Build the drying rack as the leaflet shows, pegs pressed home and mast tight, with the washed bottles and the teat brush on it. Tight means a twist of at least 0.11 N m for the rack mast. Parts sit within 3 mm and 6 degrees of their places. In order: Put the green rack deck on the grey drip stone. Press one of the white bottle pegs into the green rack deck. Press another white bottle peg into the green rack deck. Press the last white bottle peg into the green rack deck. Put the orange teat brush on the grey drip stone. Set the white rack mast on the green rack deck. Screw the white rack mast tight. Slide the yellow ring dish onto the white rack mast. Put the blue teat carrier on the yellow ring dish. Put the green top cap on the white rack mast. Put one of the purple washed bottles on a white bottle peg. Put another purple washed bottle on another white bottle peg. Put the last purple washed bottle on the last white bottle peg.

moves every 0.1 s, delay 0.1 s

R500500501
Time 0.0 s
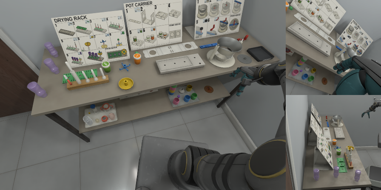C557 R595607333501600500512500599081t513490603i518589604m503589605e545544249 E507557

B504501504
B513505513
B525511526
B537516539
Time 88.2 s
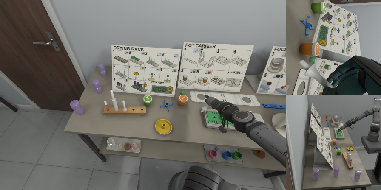C550 R588635352538566565426479564007t512527604i517547606m503548605e593582232 E505550

R528500490514493486500
R528500490514493486500
R528501490514493486500
R528501490515493486500
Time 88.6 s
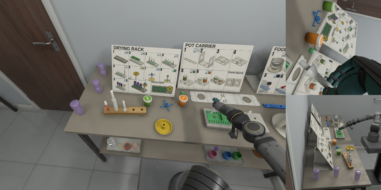C550 R599635348542544580417483553007t512527604i517547606m503548605e594601222 E505550

R527502490515492486500e492561486
R527502490515492486500
R526502490514493487500
R525501491513494487500
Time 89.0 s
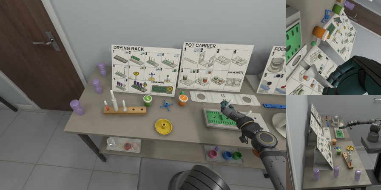C550 R609634345539522589410489542007t513527604i517547606m503548605e591622219 E505550

R522502492512494489500
R518504494510495490500
R514508496508496493500
R508514498
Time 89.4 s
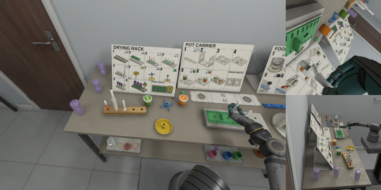C550 R615635342535505594407495535007t513527604i517547606m503548605e588633220 E505550

R504518500e496510503
R501517501500500499500
R501512501
hold
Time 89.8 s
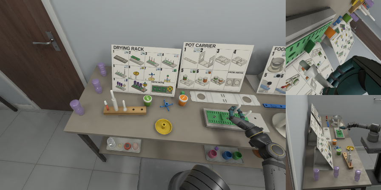C550 R616640342534503594406496534007t513527604i517547606m503548605e587637221 E505550

hold
hold
hold
R499501501
R499503501
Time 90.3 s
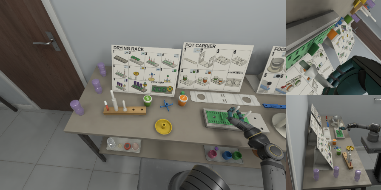C550 R616641342534503594406496534007t513527604i517547606m503548605e587637221 E505550

R500504501
R500505501
R500505501
R500504501
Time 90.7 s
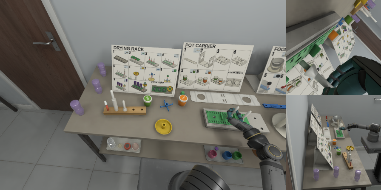C550 R616643342534503594406496534007t513527604i517547606m503548605e587638222 E505550

R500504501
R500504501
R500504501
R500504501
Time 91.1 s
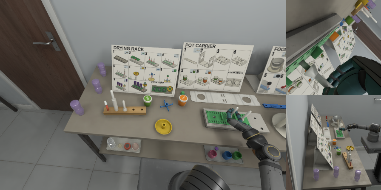C550 R616644342534503594406496534007t513527604i517547606m503548605e587639222 E505550

R500504500e497507501
R500504500
R500504501
R500504501
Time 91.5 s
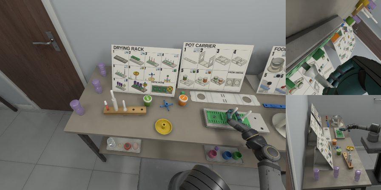C550 R616645342534503594406496535007t512527604i517547605m503548605e586640222 E505550

R500505501
R500499501
hold
hold
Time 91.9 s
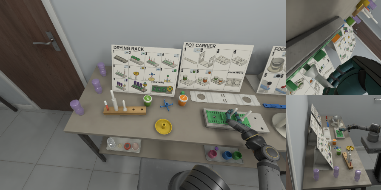C550 R616646342534504594406496535007t513527604i517547605m503548605e586640222 E505550

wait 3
Rt500511497
R500501501
R500502501
R500503501
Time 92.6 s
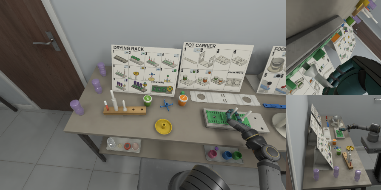C550 R616645342534503594406496534007t512527605i517547605m503548605e586640222 E505550

hold
R500503500
R500503500
hold
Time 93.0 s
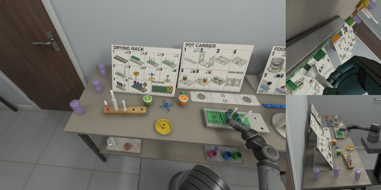C550 R616646342534503594406496534007t512527604i517547605m503548605e586641222 E505550

hold
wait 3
Rt501506498i500495498m500498499
Rt500501500i500499500m500499500
Rt500499500i500501500m500501500
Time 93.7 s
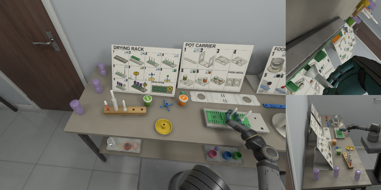C550 R616646342534503594406496534010t511526605i517548606m503549605e586641222 E505550

Rt500499500i500502500m500502500
Rt500498500i500502500m500503500
Rt500498500i500503500m500503500
Rt501493500i500510500m500508500
Rt501488500i500515500m500513500
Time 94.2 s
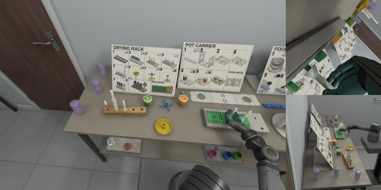C550 R616647342534503594406496534017t511523605i517552606m503553605e585641222 E505550

Ri500513500m500512501
Rm500508500
Rt501498500
hold
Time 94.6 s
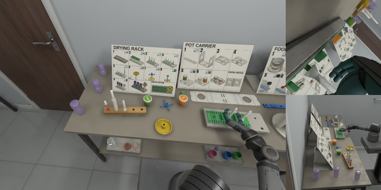C550 R616647342534503594406496534039t513513605i517565606m503566605e585641222 E505550

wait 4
R500498501
R500495501
R500489501
R500483501
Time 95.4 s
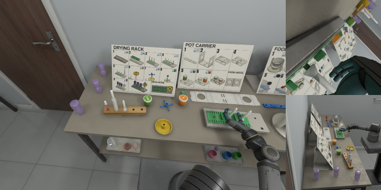C550 R616644342534503594406497534039t513513605i517565606m503566605e586640222 E505550

R500477501
R499470501
R499465502500500501500
R499461502500501502500
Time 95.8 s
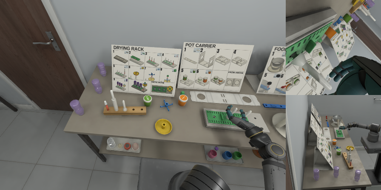C550 R616634342534504594406496535039t513513605i517565606m503566605e588635221 E505550

R500465502498503504500
R500476501496507508500
R499488501493510512500
R499496501492511515500
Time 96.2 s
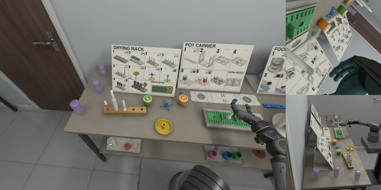C550 R616627342541513590410489543039t513513605i517565606m503566605e590627219 E505550

R499498501492512515500
R500498501492512515500
R499498502492512515500
R499498502492512515500
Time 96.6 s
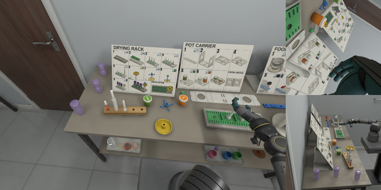C550 R616626342549527583419479555039t513513605i517565606m503566605e590615216 E505550

R499499502492512515500
R500498502492512515500
R500498502491512515500
R500498503491512515500
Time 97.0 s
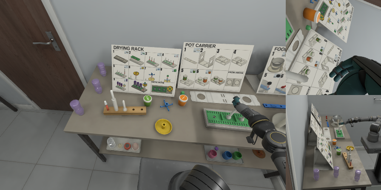C550 R616626342554547570434471569039t513513605i517565606m503566605e590600217 E505550

R500498503491512515500
R500498503492512515500
R501498502492512515500
R501498502492512515500
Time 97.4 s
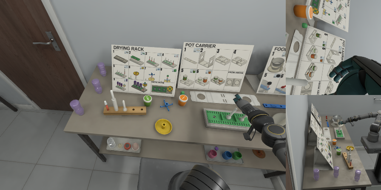C550 R616626342553561559448468579039t513513605i517565606m503566605e588584222 E505550

R501498502492512515500
R501498503492512515500
R501499503491512515500
R501499503491512516500
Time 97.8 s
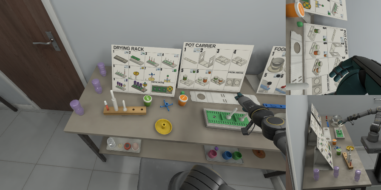C550 R616626343547577543469469590039t513513605i517565606m503566605e583569230 E505550

R501499502491512516500
R502499502492512516500
R501499502492512515500
R502499503492512515500
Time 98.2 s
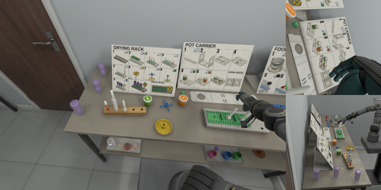C550 R616626342538587531485473595039t513513605i517565606m503566605e575558240 E505550

R502499503491512515500
R502499503491512515500
R502498503491512515500
R502498502492512515500
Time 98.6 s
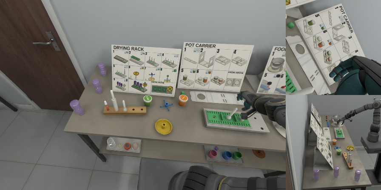C550 R616626343523596515505483598039t513513605i517565606m503566605e568551252 E505550

R502498502492512514500
R502498502492511514500
R502498502492510513500
R503499501493509511500
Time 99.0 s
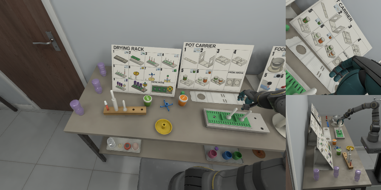C550 R616625343507600504520494598039t513513605i517565606m503566605e565550260 E505550

R502503501495508509500
R501509500497505506500
R500513501498503503500
R500513500
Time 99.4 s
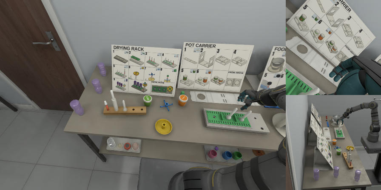C550 R617628343501600500526500597039t513513605i517565606m503566605e567551262 E505550

R500511501
hold
hold
hold
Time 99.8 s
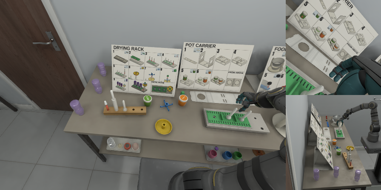C550 R617631343501600500526500596040t513513605i517565606m503566605e568551263 E505550

hold
Rt500499500i500501500
Rt500495501i500507501m501492496
Rt500487501i498515501m501479485
Rt500481499i496518499m501473469
Rt500482498i496516497m501480467
Rm501492475
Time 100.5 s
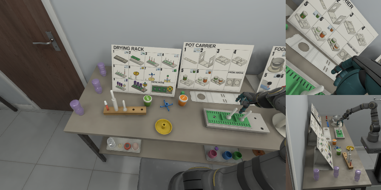C550 R617631343501600500526500596053t513495605i514584606m504538576e568551263 E505550

Rm501498490
Rm501499495
Rm500500497
hold
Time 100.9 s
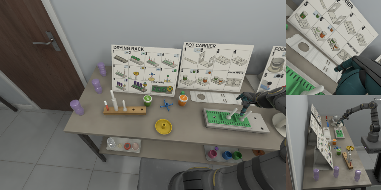C550 R617631343501600500526500596059t513490603i513588604m505536564e568551263 E505550

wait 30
R500502500t500508501i500496501
R500505500t500514501i500490501
R500509500t500515501i500488501
R500513500t500512500i500491499
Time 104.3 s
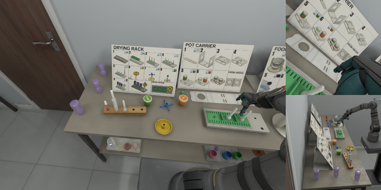C550 R617631343501600500526500596046t513500605i513580606m505536563e568551263 E505550

R499516500t500511500i500491499
R499518500t500506500i500491500
R499518500t500505500i500494500
R500517500t500501500
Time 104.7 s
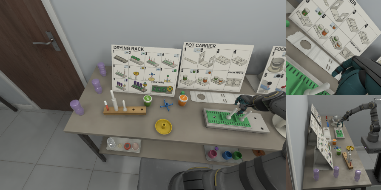C550 R616637343501600500526500596028t513511605i513568605m505536563e571553263 E505550

R500513500t501512499i501489499m500500498
R500509501t500499500i500499500m500500499
Rt500499500m500500501
Ri499504500m500500501
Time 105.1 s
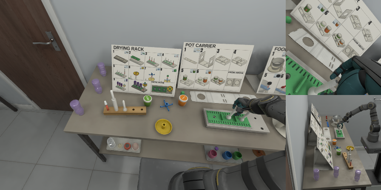C550 R616641343501600500526500596021t513516604i513562605m505536561e573554264 E505550

R500500500
hold
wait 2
Rt500506500i500496500
hold
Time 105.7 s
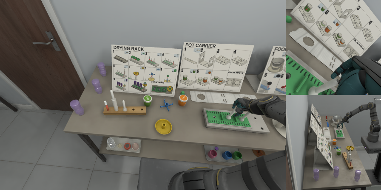C550 R616642343501600500526500596023t513514605i513564605m505536562e573554264 E505550

Rt500506500i500496500
Rt500505500i500496500
Rt500504500i500496500
Rt500504500i500496500
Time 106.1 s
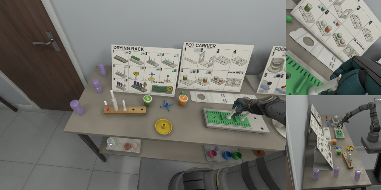C550 R616642343501600500526500596014t513521605i513559605m505536562e573554264 E505550

Rt500504500i500496500
Rt500504500i500496500
Rt500504500i500496500
Rt500504500i500496500
